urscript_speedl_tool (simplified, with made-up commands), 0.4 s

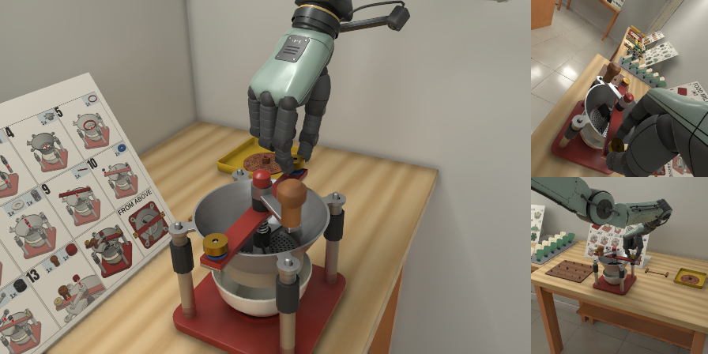R 36 293 566, 0 100 0, -63 0 -78, 9, tips 19 36 148, 21 76 150, 8 53 88, -13 49 78. Base. Camera 482, -1 50 87, 100 2 0

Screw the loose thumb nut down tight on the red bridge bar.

speedl(in_tool([0.000, 0.000, 0.000, 0.00, -0.01, 0.97]), a=5)
rq_move(255)
set_thumb([0.001, 0.015, -0.004])
set_index([0.003, -0.011, -0.003])
set_middle([0.000, 0.001, -0.010])
set_ring([0.000, 0.000, -0.009])
set_base([0.000, 0.000, 0.000])
